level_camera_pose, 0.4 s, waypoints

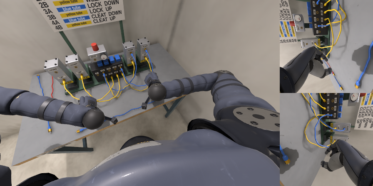R 100 463 364, 56 68 48, -66 2 75, 15, tips 15 26 124, 15 68 125, 6 44 74, -10 40 66, -22 39 59. L -299 481 195, -73 69 -4, 3 -2 -100, 15, tips 15 -26 125, 15 -68 125, 6 -44 74, -10 -41 65, -21 -39 59. Base. Camera 604, 0 85 53, 100 0 0
R525616341556568548434502575015t500500500i500500500m500500500r500500500l500500500 L425620299427569496503498400015t500500500i500500500m500500500r500500500l500500500 B500500500

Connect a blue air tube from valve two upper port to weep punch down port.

R529635326571564528464500593015i501500500 L412636276429564471538500408015r500500499
